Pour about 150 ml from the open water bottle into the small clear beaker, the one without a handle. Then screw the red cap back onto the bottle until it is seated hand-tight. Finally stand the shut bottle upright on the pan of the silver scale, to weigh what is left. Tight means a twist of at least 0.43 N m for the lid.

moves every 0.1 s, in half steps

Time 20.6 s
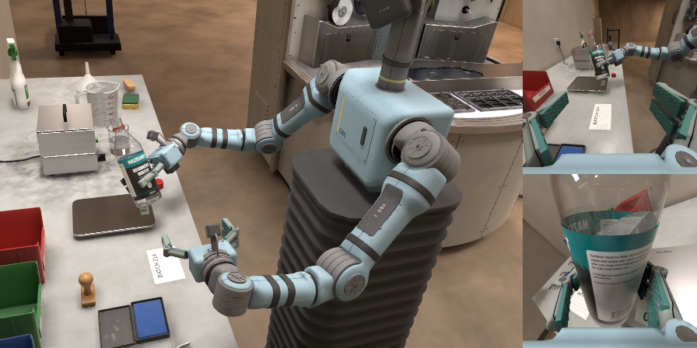C532 R433685519451525417432549554070e521671578 L480666449461518590592500540120e556664424

R531490422505468520500
R534490428505468520500
R538490432503466521500
R542492435504466522500
R546494440506466522500
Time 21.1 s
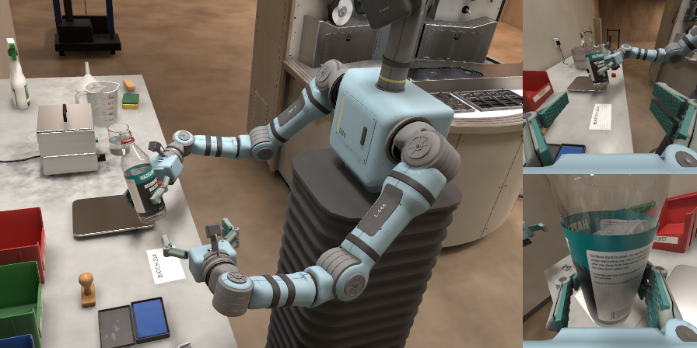C532 R442684501471522407412532535070e518671567 L481666449461518590592500540120e556664424

R548494443505466520500
R551496449505466520500
R552498452505466520500 L501498502
R554500456504468518500 L495502518
R556500455503468519500 L486506536
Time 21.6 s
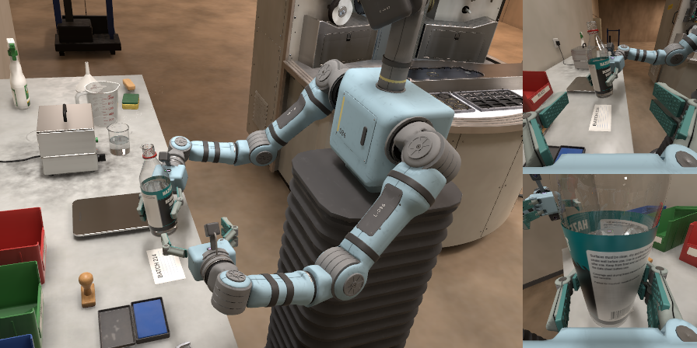C532 R454684489494524403401514509070e516671559 L480666452461518591592500539120e556665425

R552498457502470517500 L481508547
R551498455501472515500 L479508553
R548496452502476513500 L480510554
R546496449501480511500 L479510553
R541494451499486507500 L482508549
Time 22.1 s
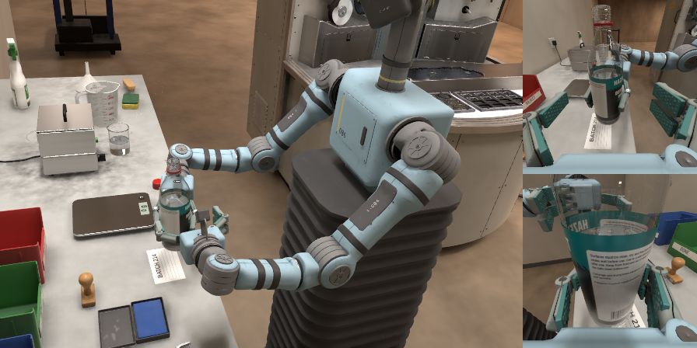C532 R466685477511526404401502489070e517671550 L474669465461517591592500539120e552666434

R532494456498490505500 L484506544
R524496464 L485506538
R519496471 L485506534
R512496483 L490506529
L494504523
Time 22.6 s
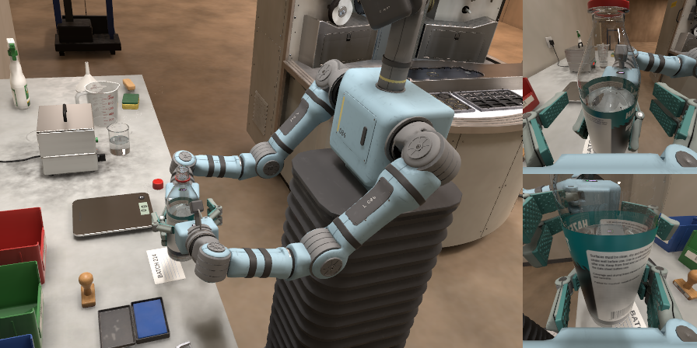C532 R471685469513526404401500486070e520672544 L470671474461517591592500539120e549666441

L495500513
hold
hold
hold
L503500501500500500460
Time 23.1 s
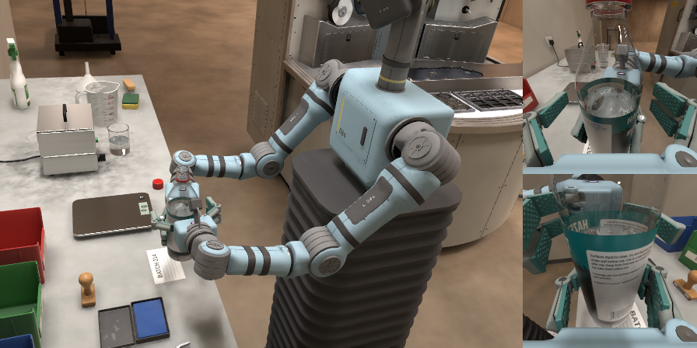C532 R471684469514526404401500486070e520672544 L469671475461518590592500539120e549666442

L503500501500500500460
L503498501500500500460
L502498499500500500460
L502500499500500500473
hold
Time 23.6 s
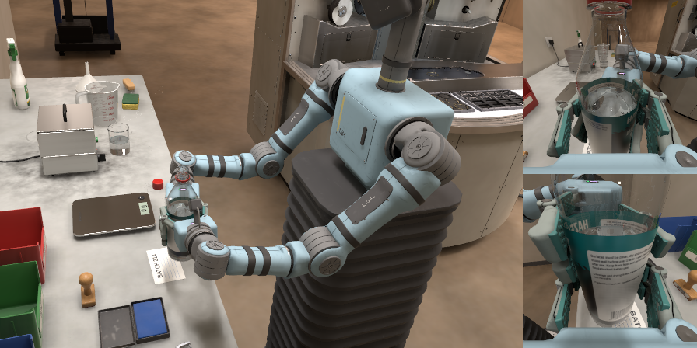C532 R471684469514526404401500486070e520672544 L469671475461518590592500539068e549666442

hold
hold
hold
hold
R503498501500500500540
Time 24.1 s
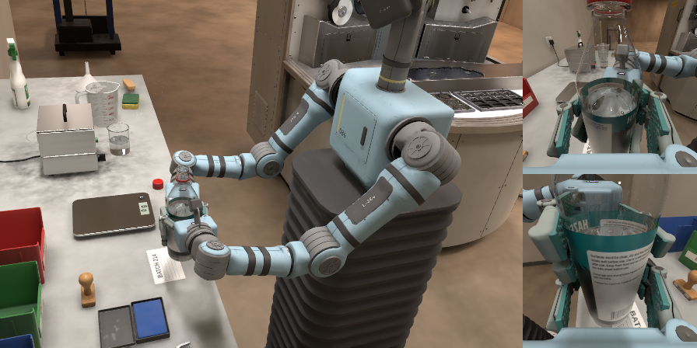C532 R471684469514526404401500486070e520672544 L469671475461518590592500539068e549666442

R502498499500500500540
R502498499500500500540
R501500502502500499533
hold
L501496502
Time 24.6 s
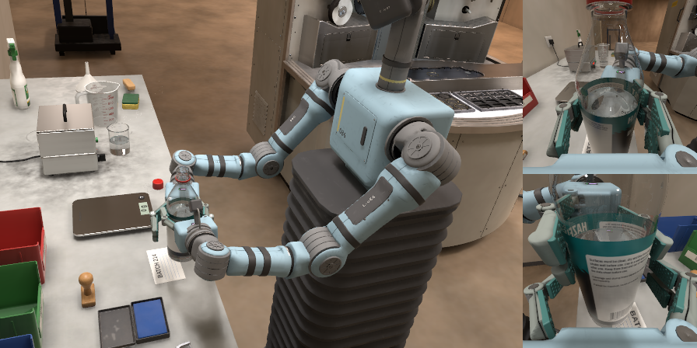C532 R471684469514526404401500486112e520672544 L469671475461518590592500539069e549667442

R499500512
R493496532
R485490556497502499500
R481484576493504499500
R476480587488510499500
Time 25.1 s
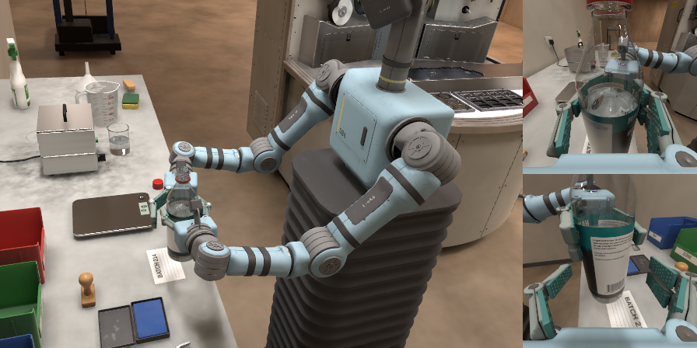C532 R467682481511524403401500488112e519673551 L469671475461518590592500539069e549667442

R471480595481516498500
R467486583477522498500
R464496562476528496500
R463508543475532494500
R461520530479534493500
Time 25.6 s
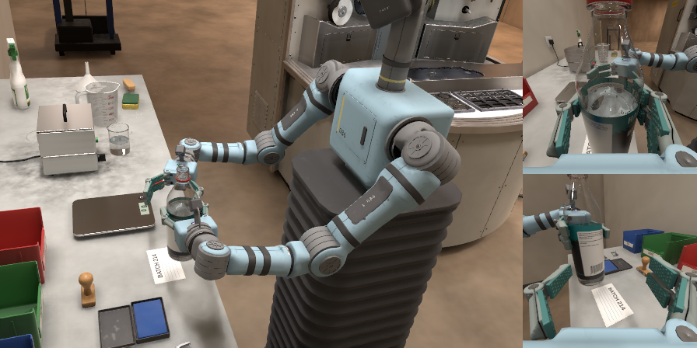C532 R458681498490505401401503510112e523675567 L469671476461518590592500539069e549667442

R460530526481536494500
R459536525485538492500
R457534526488540493500
R452528526489542492500
R449522527490542494500
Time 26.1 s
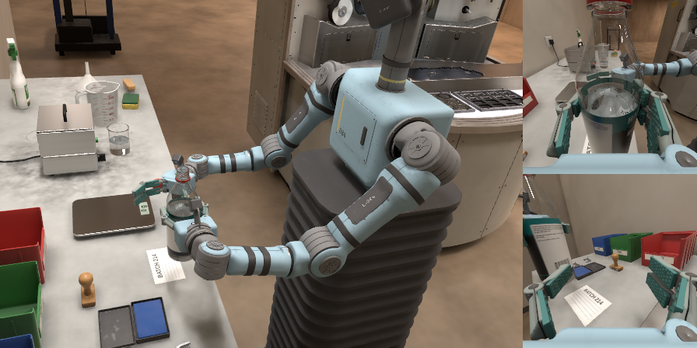C532 R446689505458495409410513541112e528678568 L469671475461518590592500539069e549667443

R447514528491540495500
R444512532493540495500
R443508534492542493500
R444504536492542493500
R442502537493542490500
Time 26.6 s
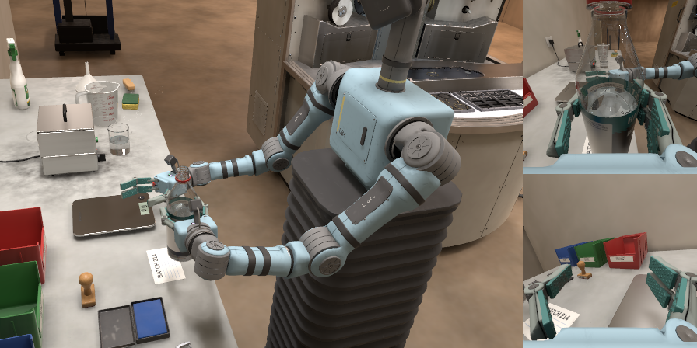C532 R432690513430492429429521567112e529679566 L469671475461518590592500540069e549667443

R441500538493542490500
R441498538493542490500
R442494537492540488500
R446492535491540487500
R446490535489540483500
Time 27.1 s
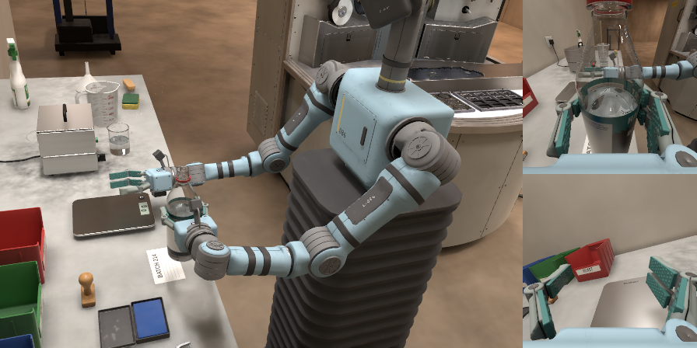C532 R417689523410497457458532585112e526678561 L469671475461518590592500540069e549667443

R449490532490538480500
R455486526489536481500
R464488518490530480500
R472492511491524482500
R476492510492522479500
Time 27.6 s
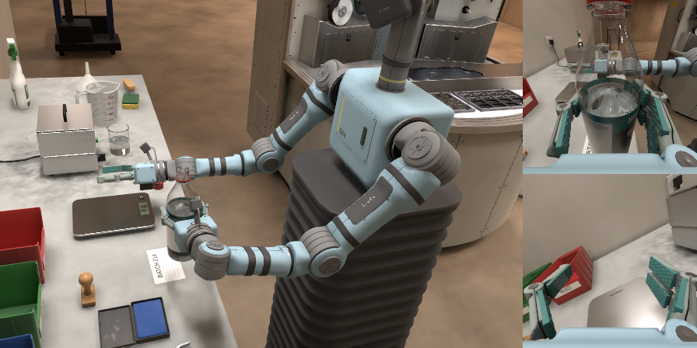C532 R406687528402509480486545588112e521674555 L469671475461518590592500540069e549667443

R477494511489522472500
R478500511488522466500
R484506508489520463500
R493510508490518462500
R500512509490516462500
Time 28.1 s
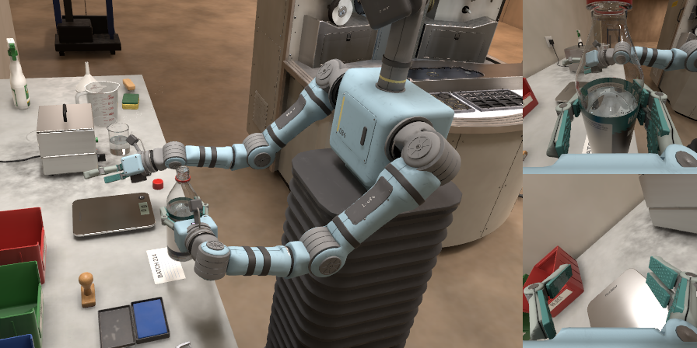C532 R402688530407537495516553583112e514669550 L469671475461518590592500540069e549667443

R507514510490514462500
R512516512490512461500
R517516516491510460500
R522516523492510461500
R527516527494510461500
